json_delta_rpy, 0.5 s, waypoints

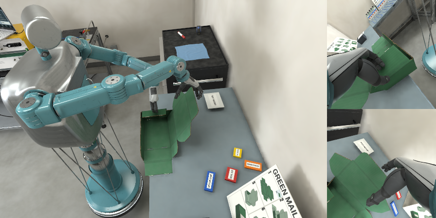R 621 9 271, -24 -5 -97, 95 20 -24, 96, tips 15 -13 123, 21 106 124, 4 106 125. L 433 116 107, 0 -1 -100, -4 100 -1, 32, tips 15 -24 124, 21 -72 125, 4 -70 125. Base. Camera 542 -791 988, -5 71 -70, 100 -3 -9

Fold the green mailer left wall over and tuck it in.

{"right": {"position": {"x": -56.3, "y": -1.7, "z": 1.8}, "rotation": {"roll": -0.1, "pitch": -0.6, "yaw": 0.1}, "thumb": {"thumb_x": 0.0, "thumb_y": -0.1, "thumb_z": 0.0}, "index": {"index_x": 0.1, "index_y": 0.0, "index_z": 0.1}, "middle": {"middle_x": 0.0, "middle_y": 0.2, "middle_z": 0.0}}, "left": {"position": {"x": -0.7, "y": 1.6, "z": -2.5}, "rotation": {"roll": 0.3, "pitch": 0.0, "yaw": -0.1}, "grip": 0.33, "thumb": {"thumb_x": 0.2, "thumb_y": 0.0, "thumb_z": 0.0}, "index": {"index_x": -0.1, "index_y": 1.1, "index_z": 0.5}, "middle": {"middle_x": 0.0, "middle_y": -0.6, "middle_z": 0.4}}, "base": {"forward": -0.1, "left": 0.1, "turn_left": 0.0}}
